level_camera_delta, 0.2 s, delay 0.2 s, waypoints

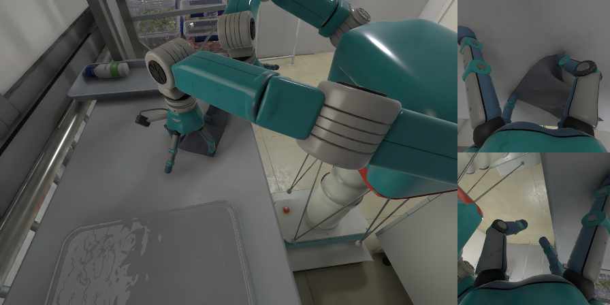R 69 378 562, 26 91 32, -61 -10 79, 31, tips 0 -22 123, 101 0 103, 0 22 123, -96 0 108. L -102 397 361, 0 100 1, -89 0 45, 92, tips 0 52 123, 94 0 110, 0 -53 123, -95 0 110. Camera 1328, -1 77 64, 100 2 0

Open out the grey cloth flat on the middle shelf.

R500501501501500499501t500500500i500500498m500500500r501500501 L494504492500521501510t500505500i502500498m500496501r498500499
